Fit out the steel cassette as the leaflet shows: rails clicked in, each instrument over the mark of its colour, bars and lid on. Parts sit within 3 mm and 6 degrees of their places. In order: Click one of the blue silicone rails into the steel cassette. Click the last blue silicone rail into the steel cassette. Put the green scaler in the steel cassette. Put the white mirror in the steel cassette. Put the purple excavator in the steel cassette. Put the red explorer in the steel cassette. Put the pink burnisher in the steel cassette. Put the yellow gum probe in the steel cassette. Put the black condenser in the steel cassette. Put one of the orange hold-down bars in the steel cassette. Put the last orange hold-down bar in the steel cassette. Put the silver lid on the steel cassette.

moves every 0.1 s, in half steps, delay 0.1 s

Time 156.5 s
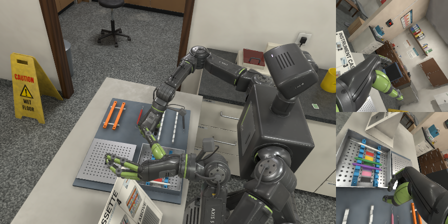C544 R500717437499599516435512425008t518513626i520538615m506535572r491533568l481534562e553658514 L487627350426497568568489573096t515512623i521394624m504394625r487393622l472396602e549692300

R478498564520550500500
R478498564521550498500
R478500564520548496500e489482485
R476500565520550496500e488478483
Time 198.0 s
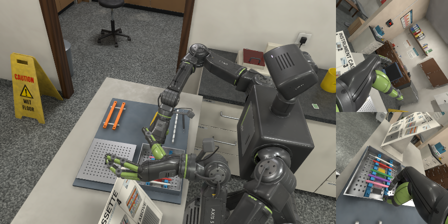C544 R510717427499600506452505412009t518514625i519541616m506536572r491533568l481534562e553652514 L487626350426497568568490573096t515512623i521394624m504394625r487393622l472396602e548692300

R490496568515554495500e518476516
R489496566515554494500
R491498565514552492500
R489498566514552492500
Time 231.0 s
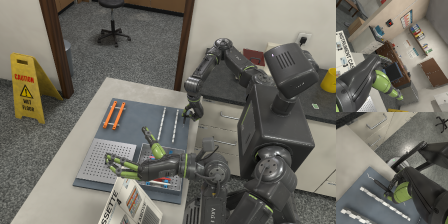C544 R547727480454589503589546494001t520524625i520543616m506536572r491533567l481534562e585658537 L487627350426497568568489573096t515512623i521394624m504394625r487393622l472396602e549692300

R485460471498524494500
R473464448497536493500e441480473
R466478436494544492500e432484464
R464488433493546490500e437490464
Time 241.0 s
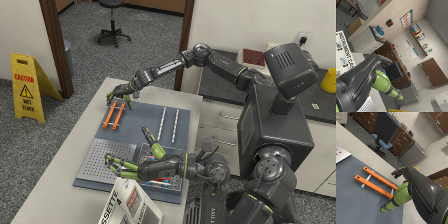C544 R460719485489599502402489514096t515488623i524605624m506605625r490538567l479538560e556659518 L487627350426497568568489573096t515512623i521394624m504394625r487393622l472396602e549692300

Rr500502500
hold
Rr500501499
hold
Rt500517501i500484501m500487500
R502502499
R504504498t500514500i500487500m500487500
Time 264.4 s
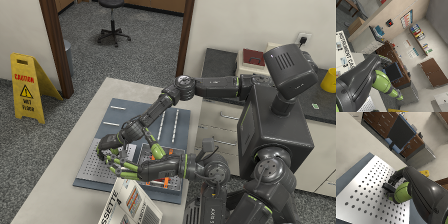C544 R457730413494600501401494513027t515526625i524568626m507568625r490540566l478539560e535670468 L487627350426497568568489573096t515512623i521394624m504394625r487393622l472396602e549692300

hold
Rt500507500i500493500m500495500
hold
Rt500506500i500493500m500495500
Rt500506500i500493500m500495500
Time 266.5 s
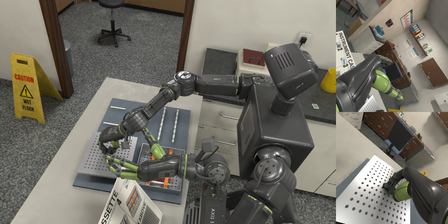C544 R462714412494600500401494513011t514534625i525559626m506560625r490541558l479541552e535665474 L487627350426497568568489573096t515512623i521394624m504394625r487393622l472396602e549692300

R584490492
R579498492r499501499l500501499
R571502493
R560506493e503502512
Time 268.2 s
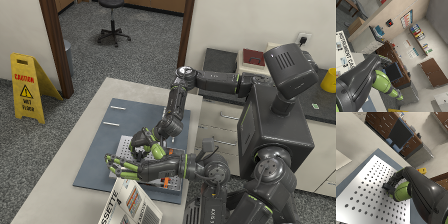C544 R491716408494600500401494513011t515534624i525559626m506560625r490543556l478542551e537667481 L487627350426497568568489573096t515512623i521394624m504394625r487393622l472396602e549692300

R537498499499502498500
R551498497497504497500
R559498496
R559498496497502499500
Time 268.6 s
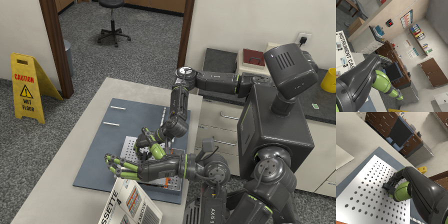C544 R499717408495600499401495515011t515534624i525559626m506560625r490543556l478542551e537669482 L487627350426497568568489573096t515512623i521394624m504394625r487393622l472396602e549692300

R552498495497502497500e500504500
R542498497e499500498
R534498498499502498500e499500492
R525498498
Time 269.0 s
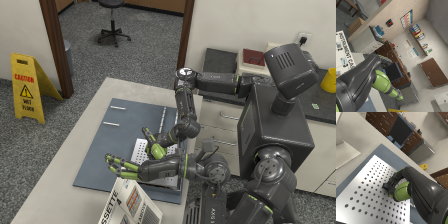C544 R510717407496600497401497516011t515534624i525559626m506560625r490543556l478542551e537670482 L487627350426497568568489573096t515512623i521394624m504394625r487393622l472396602e549692300

R520496500
R512496502
hold
hold
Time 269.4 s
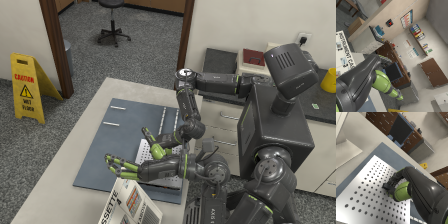C544 R513717406497600497401497517011t515534624i525559626m506560625r490543556l478542551e537670481 L487627350426497568568489573096t515512623i521394624m504394625r487393622l472396602e549692300

hold
R503502501499500498500
R503508501
R502510504
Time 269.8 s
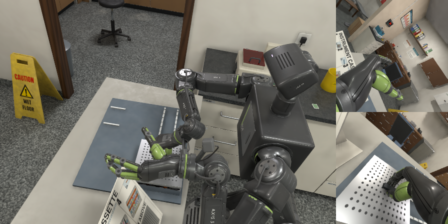C544 R513718406498600497401498517011t515534624i525559626m506560625r490543556l478542551e537671481 L487627350426497568568489573096t515512623i521394624m504394625r487393622l472396602e549692300

R503508501
R506504498
R508502494
R507502497501500502500
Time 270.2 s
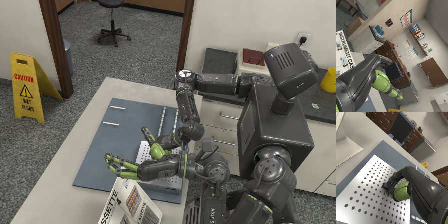C544 R513720406498600497401498517011t515534624i525559626m506560625r490543556l478542551e537672480 L487627350426497568568489573096t515512623i521394624m504394625r487393622l472396602e549692300

R504504498502500504500
R503506501504500505500
R503506501
R503502501503500501500
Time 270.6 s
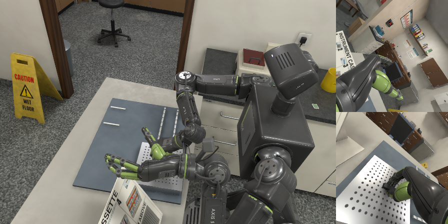C544 R513722405496600499401496517011t515534624i525559626m506560625r490543556l478542551e537673479 L487627350426497568568489573096t515512623i521394624m504394625r487393622l472396602e549692300

R503500503
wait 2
R501498502t501509497i498494498m500496498
Rt499500500i500499500m500499500
R503496501t500498500i500502500m500502500
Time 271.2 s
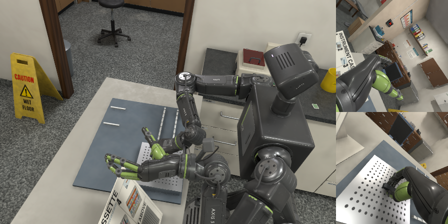C544 R513723405495600500401495517012t514532625i524559626m506560625r490543556l478542551e537673479 L487627350426497568568489573096t515512623i521394624m504394625r487393622l472396602e549692300

R503490503t500497500i500505500m500505500
R503478503t501491500i501512500m500511500r500499502l500499501
R503466501t501487499i500516499m500514500r500498504l501498505
R503456501t500490500i499511500m500509500r500499503l500499503e496472495
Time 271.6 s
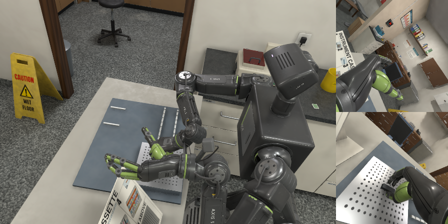C544 R513718405495600500402495517032t515523625i525571626m506571625r490542558l478541553e537671479 L487627350426497568568489573096t515512623i521394624m504394625r487393622l472396602e549692300

R503448501t500495500i499504500m500504500r500499506l501499505e496466500
R501434502l500500503e496444500
R503426501r500499505e497416499 Le502500499
R503428501r500500502l500500502e501414497
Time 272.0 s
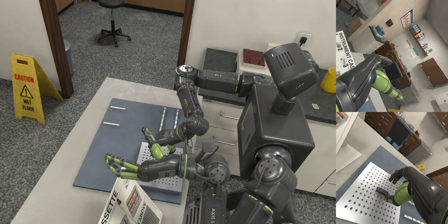C544 R513705405495600500402495517042t515518625i524575626m506575625r490540564l478540557e536658479 L487627350426497568568489573096t515512623i521394624m504394625r487393622l472396602e549692300

R503438501r500500502e506426498
R503450501e507440497
R501466502l501499501e506460499
R501480502
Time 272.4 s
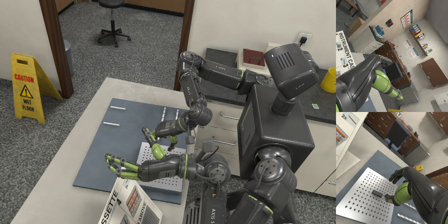C544 R514695405495600500402495517042t515518625i524575626m506575625r490540566l478540559e537645479 L487627350426497568568489573096t515512623i521394624m504394625r487393622l472396602e549692300

hold
hold
hold
hold
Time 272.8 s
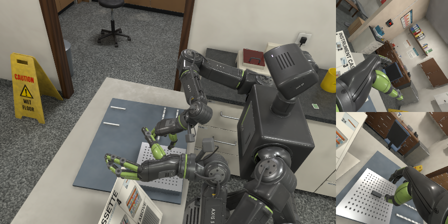C544 R513694405495600500401495517042t515518625i524575626m506575625r490540566l479539559e537645479 L487627350426497568568489573096t515512623i521394624m504394625r487393622l472396602e549692300

hold
hold
hold
hold
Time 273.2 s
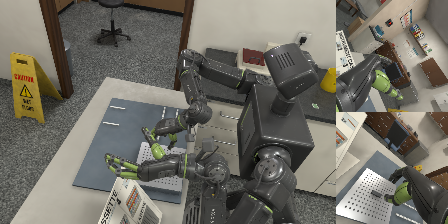C544 R513694405495600500401495517042t515518625i524575626m506575625r490540566l479539559e537645479 L487627350426497568568489573096t515512623i521394624m504394625r487393622l472396602e549692300

hold
hold
hold
hold
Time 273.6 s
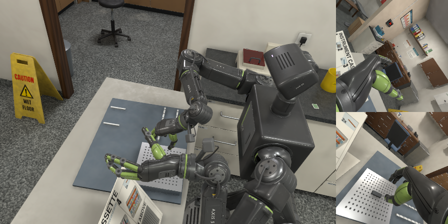C544 R513694405495600500401495517042t515518625i524575626m506575625r490540566l479539559e537645479 L487627350426497568568489573096t515512623i521394624m504394625r487393622l472396602e549692300

done
